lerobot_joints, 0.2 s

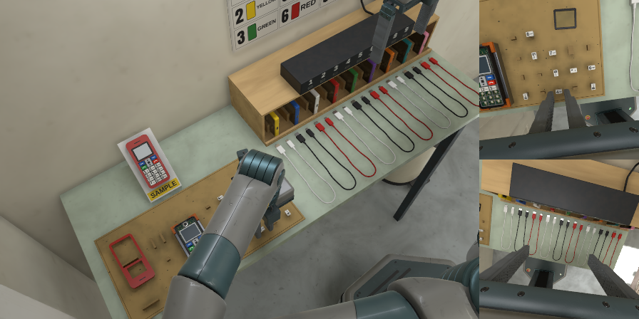R joints 115 29 -86 106 -65 98 -100, 514 -93 275, 0 0 -100, 0 -100 0, 128. L joints 97 70 -102 132 -92 85 57, 440 353 31, 0 1 -100, -9 -100 -1, 22. Torso joints 655. Base. Camera 155 559 904, 46 -27 -85, -60 -80 -7
{"right_j1.pos": 114.9, "right_j2.pos": 28.6, "right_j3.pos": -86.3, "right_j4.pos": 106.3, "right_j5.pos": -64.5, "right_j6.pos": 98.4, "right_j7.pos": -99.6, "right_grip.pos": 100, "left_j1.pos": 97.4, "left_j2.pos": 69.5, "left_j3.pos": -101.7, "left_j4.pos": 131.6, "left_j5.pos": -91.7, "left_j6.pos": 85.1, "left_j7.pos": 56.8, "left_grip.pos": 18, "t1.pos": 655.3, "forward.pos": 0.0, "left.pos": 0.0, "turn_left.pos": 0.0}

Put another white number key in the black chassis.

{"right_j1.pos": 114.9, "right_j2.pos": 28.6, "right_j3.pos": -86.3, "right_j4.pos": 106.3, "right_j5.pos": -64.5, "right_j6.pos": 98.4, "right_j7.pos": -99.6, "right_grip.pos": 100, "left_j1.pos": 96.5, "left_j2.pos": 69.5, "left_j3.pos": -101.9, "left_j4.pos": 131.6, "left_j5.pos": -92.5, "left_j6.pos": 84.3, "left_j7.pos": 56.8, "left_grip.pos": 18, "t1.pos": 655.3, "forward.pos": -0.1, "left.pos": 0.1, "turn_left.pos": 0.0}
